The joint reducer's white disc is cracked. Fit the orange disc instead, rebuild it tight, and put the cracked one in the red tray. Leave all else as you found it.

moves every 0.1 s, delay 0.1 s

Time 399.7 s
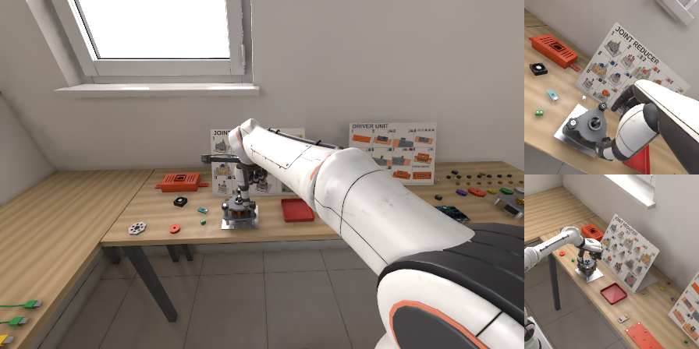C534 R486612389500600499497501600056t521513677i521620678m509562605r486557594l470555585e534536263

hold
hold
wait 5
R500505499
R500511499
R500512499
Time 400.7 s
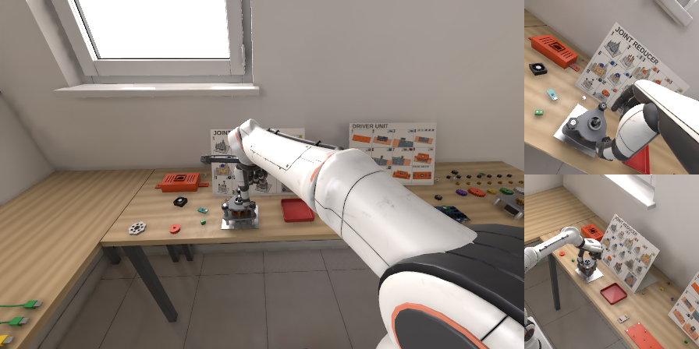C534 R486612389500600500497500600056t521513677i521620678m509562605r486557594l470555585e534536263

R500508499
R498505499
R496503499
R494501495
R493499491
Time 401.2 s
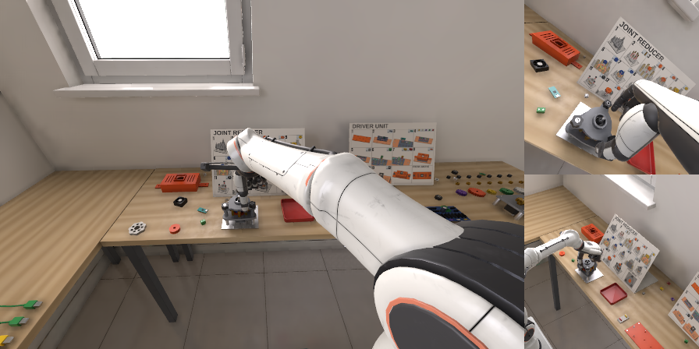C534 R485617389500600500497500600056t521513677i521620678m509562605r486557594l470555585e534536264

R490499491
R487499493i502498501
R483499496i504499501
R480499500
R482500505i504507501
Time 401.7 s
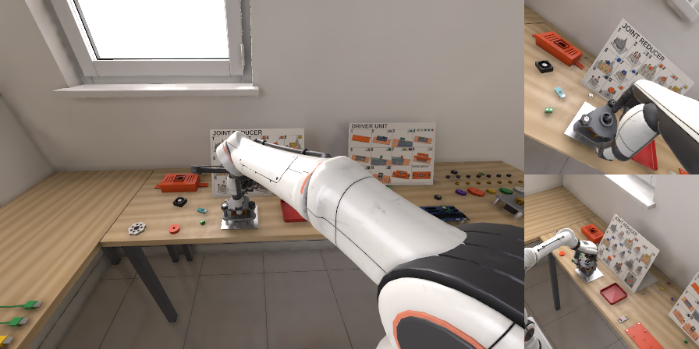C534 R480617385500600500500500600053t521513677i519614678m509562605r486557594l470555585e534536263

R489501508i502509500
R495500510i501509500
R499499510i500506499
R505499509i498500500
R510498508i498498500
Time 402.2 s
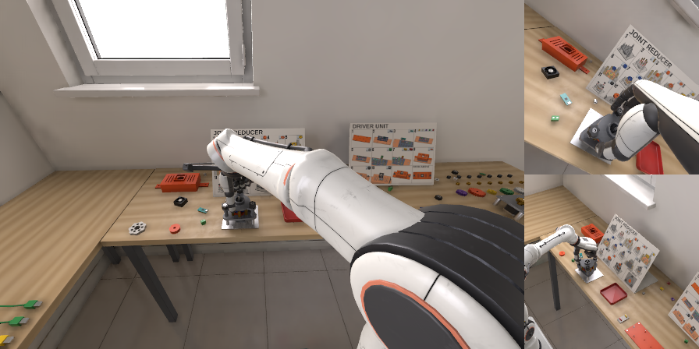C534 R474617389500600500497500600058t521513677i523623678m509562605r486557594l470555585e531536269

R513499505i498497500
R517499503
R519499498i497495500
R517499494i497491500
R512499491i498489500
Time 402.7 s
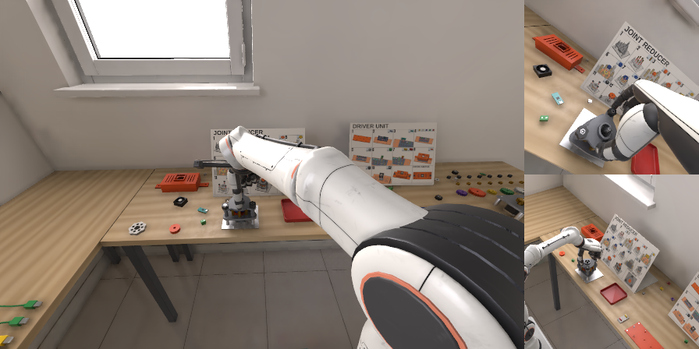C534 R480617392500600500496500600060t521513677i522627678m509562605r486557594l470555585e532536268

R508499489i500489500
R502499488
R496499489i501496500
R491500491i501498500
R488499493i502500500
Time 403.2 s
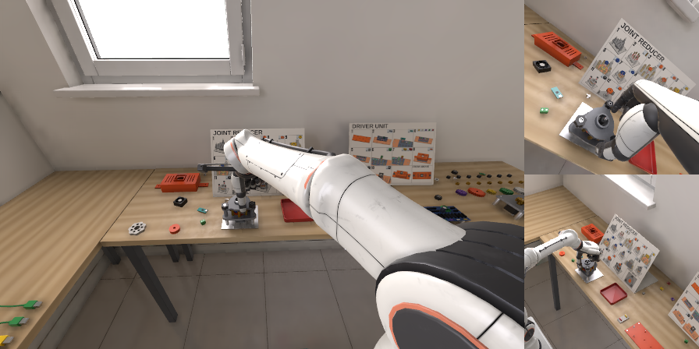C534 R483617387500600500498500600054t521513677i519616678m509562605r486557594l470555585e534536263

R485500496i503502500
R483500500i503505500
R485499504i502507501
R489500507i501509501
R495500510i501509500
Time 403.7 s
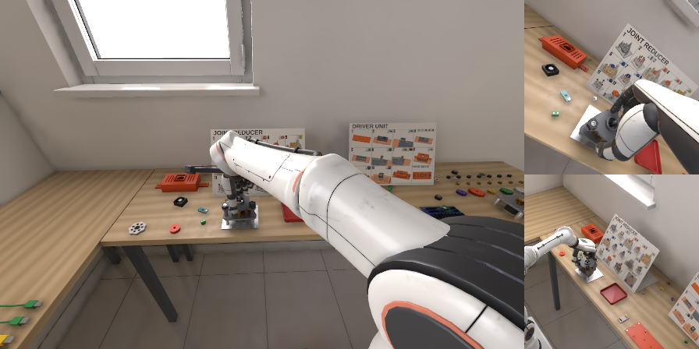C534 R476617386500600500498500600053t521513677i522614678m509562605r486557594l470555585e533536265

R500499510i500505500
R505499509i499503500
R509499508i498501500
R514499506
R517499503i497500499
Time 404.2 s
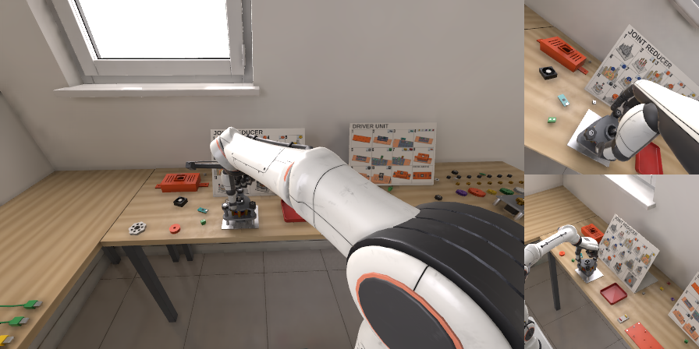C534 R476617391500600500497500600057t521513677i523622679m509562605r486557594l470555585e531536269

R518499498i497497499
R516499494i498493500
R513499491i499491500
R508500489i500490501
R502500488i500492500
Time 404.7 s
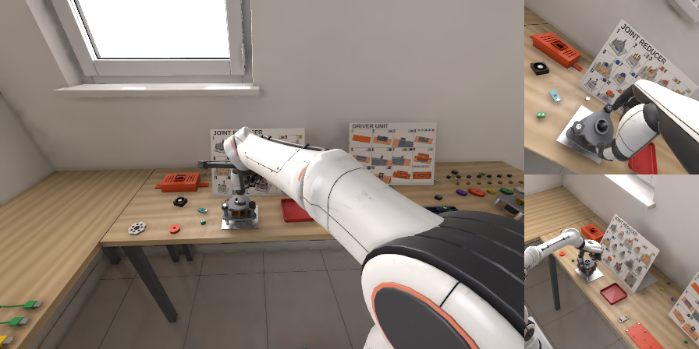C534 R483617390500600500497500600058t521513677i520624677m509562605r486557594l470555585e533536266

R496499489i501494500
R491499491
R488499493i502499501
R485500497i503502501
R483500500i503505501
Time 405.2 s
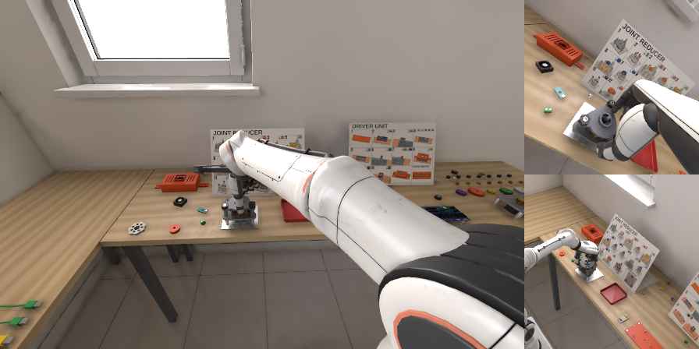C534 R481617386500600500498500600053t521513677i519613677m509562605r486557594l470555585e534536263

R485500504i502507500
R489500507i501509500
R494500510i501510500
R499499511i500507500
R505499510i499502500
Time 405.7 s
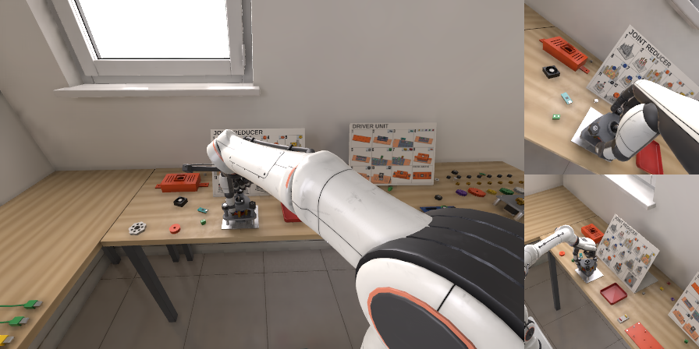C534 R474617388500600500498500600056t521513677i523620678m509562605r486557594l470555585e531536268

R510499508
R514499505i499499500
R517499502i498499500
R518499498i497496500
R516499494i497492500
